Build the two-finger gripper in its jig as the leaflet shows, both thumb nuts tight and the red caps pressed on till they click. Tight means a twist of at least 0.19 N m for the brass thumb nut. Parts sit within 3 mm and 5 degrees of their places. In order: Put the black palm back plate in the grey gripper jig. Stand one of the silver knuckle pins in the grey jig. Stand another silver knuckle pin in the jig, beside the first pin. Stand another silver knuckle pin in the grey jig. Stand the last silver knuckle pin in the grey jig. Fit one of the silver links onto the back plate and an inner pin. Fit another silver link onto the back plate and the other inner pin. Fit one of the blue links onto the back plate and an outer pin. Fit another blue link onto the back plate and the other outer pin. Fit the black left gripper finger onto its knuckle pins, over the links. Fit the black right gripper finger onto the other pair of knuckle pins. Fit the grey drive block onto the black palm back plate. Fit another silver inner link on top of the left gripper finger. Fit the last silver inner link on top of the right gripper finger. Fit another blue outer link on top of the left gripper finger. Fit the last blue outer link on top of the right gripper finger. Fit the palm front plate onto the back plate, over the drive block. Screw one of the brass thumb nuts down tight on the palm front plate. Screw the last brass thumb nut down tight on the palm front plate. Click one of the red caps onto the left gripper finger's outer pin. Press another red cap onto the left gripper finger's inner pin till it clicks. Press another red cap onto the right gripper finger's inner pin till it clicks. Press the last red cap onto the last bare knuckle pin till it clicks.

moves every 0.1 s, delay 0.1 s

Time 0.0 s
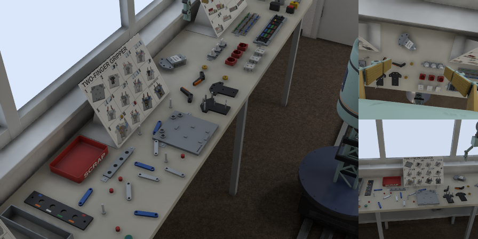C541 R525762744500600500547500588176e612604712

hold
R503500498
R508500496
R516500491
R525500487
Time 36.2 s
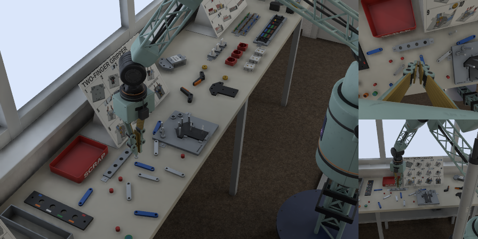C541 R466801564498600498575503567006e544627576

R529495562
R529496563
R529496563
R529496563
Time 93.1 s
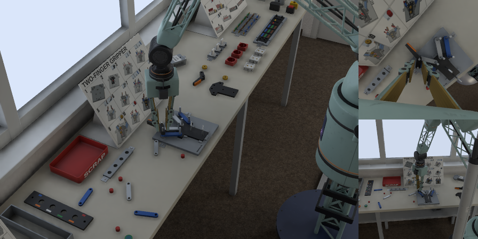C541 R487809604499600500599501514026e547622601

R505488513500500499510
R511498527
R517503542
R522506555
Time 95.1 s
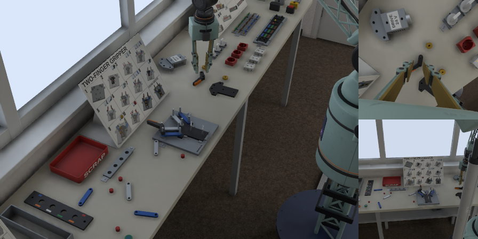C541 R531813707499600498599501516036e574623675

hold
hold
hold
hold
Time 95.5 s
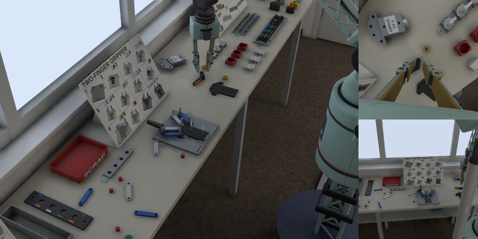C541 R532814710500600499599500516036e574624676

hold
hold
R499503500
R498508500
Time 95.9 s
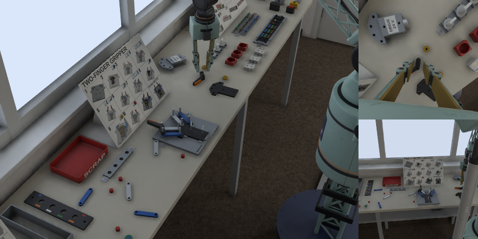C541 R532814710500600500599500516036e574624676

R499516500
R500521500
R500518500
R499511500
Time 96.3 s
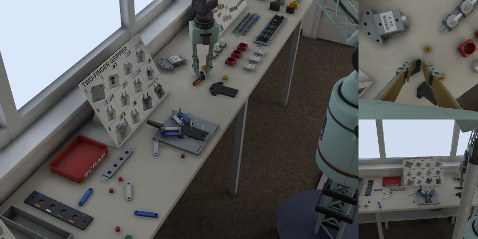C541 R532820710500600500599500516036e571628678

R500504500
hold
hold
R500499500500499500464
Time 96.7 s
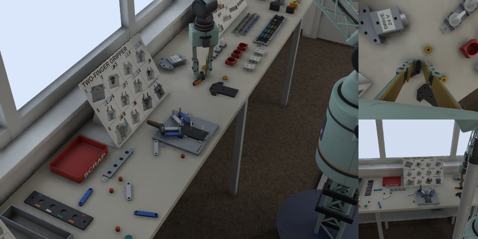C541 R532822710500600500599500516036e570630679

hold
R500500500500500500500
hold
hold
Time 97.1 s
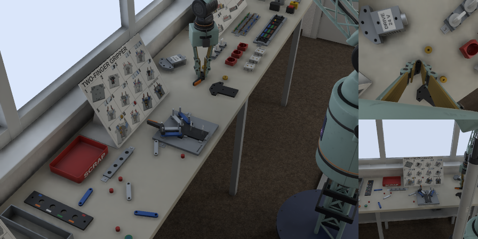C541 R532822710500600500599500516018e570630679

hold
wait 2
R500495500
R500488500
R499479497500501500500
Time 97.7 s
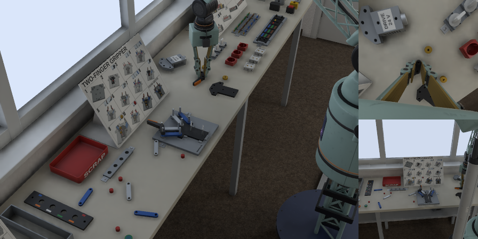C541 R532822710500600500599500516018e570630678

R497475492500504500500
R492480479500510500500
R487488466499516499500
R482493452499523499500
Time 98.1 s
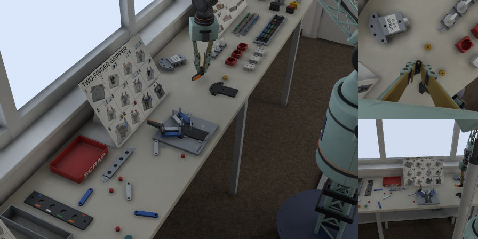C541 R530813706499600500600501510018e573623673

R479493441499527499500
R477492435499530500500
R476491434499531501500
R477492435498531500500
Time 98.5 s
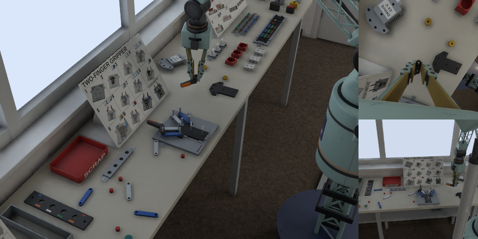C541 R522810684500600501596500473018e566619657

R477492434498531500500
R476492434498531500500
R476492435498530501500
R478493441498528501500
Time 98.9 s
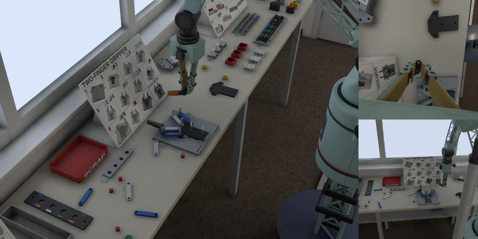C541 R512807657501600502575501434018e559616637

R481495449498524501500
R487497463497518501500
R492500477497511501500
R496501490498506501500
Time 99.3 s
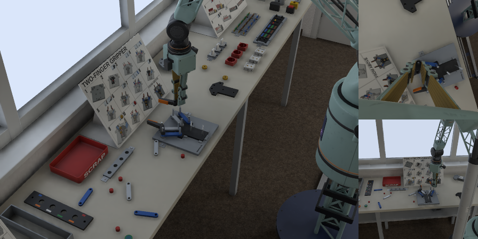C541 R504804635501600502548501412018e556615622

R498501497
hold
hold
hold
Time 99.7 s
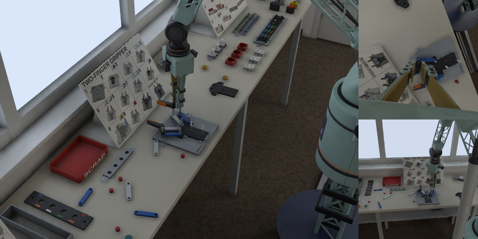C541 R503805633500600500543500410018e555615621

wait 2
R500501500
R500503500
R500505500
R500506500
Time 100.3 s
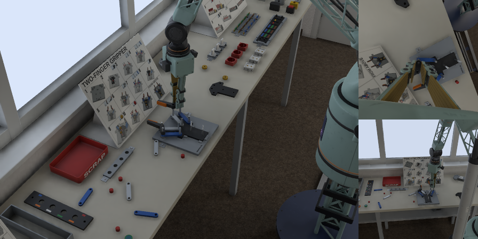C541 R503805633500600500543500410018e555615621

R500508500
R499510500
R499513500
R500516500
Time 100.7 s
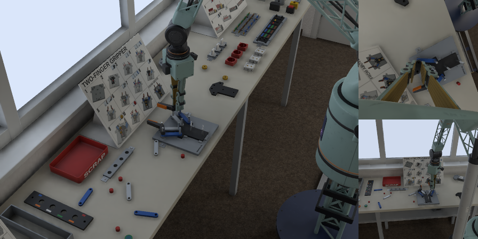C541 R503809633500600500543500410018e553618621

R500515500
R500512500
hold
R500503500
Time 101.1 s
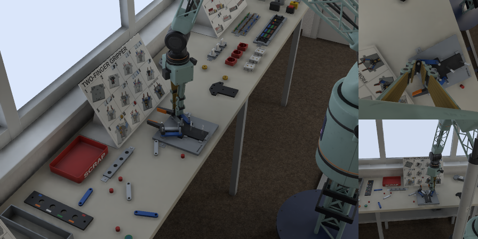C541 R503814633500600500543500410018e549622622

hold
hold
R500500500500500500510
R500500500500500500508
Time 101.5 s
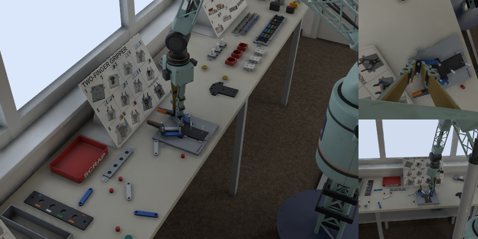C541 R503815633500600500543500410018e549622622

hold
hold
hold
hold
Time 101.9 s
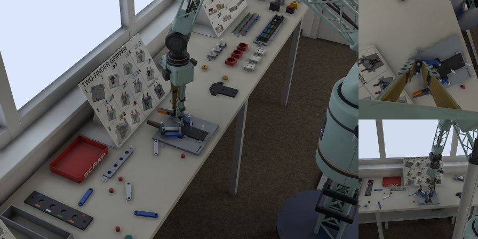C541 R503815633500600500543500410026e549622622

hold
R500495500
R500488500
R500478500
R500473500
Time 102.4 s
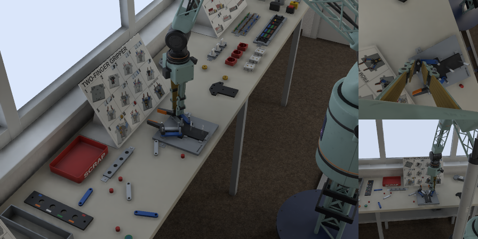C541 R503812633500600500543500410026e550621622

R501479502500498500500
R502490505499495499540
R505499513499488499540
R508501521500480499540
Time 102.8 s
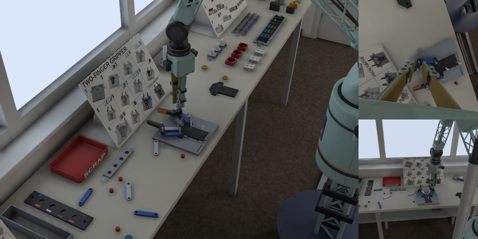C541 R503805634500600500548500412028e556615621

R511502530500473500540
R511503535500468500500
R512503539500465500500
R511502540501464500500
